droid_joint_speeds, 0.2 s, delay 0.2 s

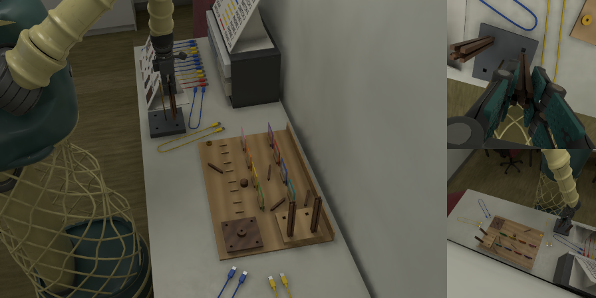R joints 128 -5 39 119 -64 -30 96, 524 103 1038, -1 0 -100, -9 -100 0, 17. Torso joints 837. Base. Camera 367 -1327 2068, 17 70 -70, 96 -29 -5

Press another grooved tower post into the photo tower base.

[-0.01, -0.01, 0.00, -0.01, 0.00, 0.00, 0.00, 1.00, 0.000, 0.000, 0.000, 0.00]
